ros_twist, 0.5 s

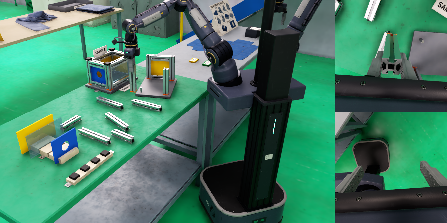R 333 -295 351, 0 0 -100, 0 -100 0, 110. L 214 637 214, 0 0 -100, 88 -48 0, 30. Base. Camera -1457 961 888, 83 -26 -49, -30 -95 0

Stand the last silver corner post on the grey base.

right_twist: {linear: {x: 0.001, y: -0.001, z: 0.000}, angular: {x: 0.00, y: 0.00, z: 0.00}}
right_gripper: {position: 0.110}
left_twist: {linear: {x: 0.170, y: -0.089, z: 0.025}, angular: {x: 0.00, y: 0.01, z: 0.02}}
left_gripper: {position: 0.020}
cmd_vel: {linear: {x: 0.000, y: 0.000}, angular: {z: 0.000}}
